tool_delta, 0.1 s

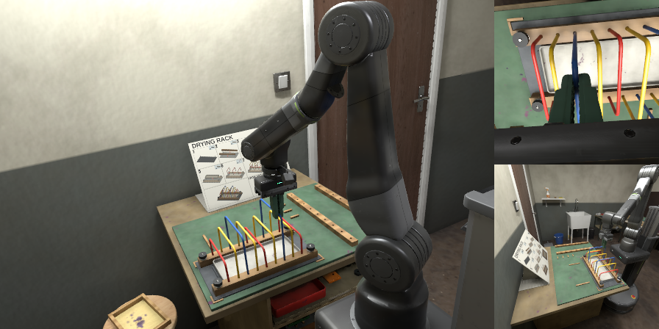R 38 504 863, -1 100 0, -91 -1 -41, 5. Base. Camera 690, -4 37 93, 99 10 0

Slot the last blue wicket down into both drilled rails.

R499500504500500500495 B500500500
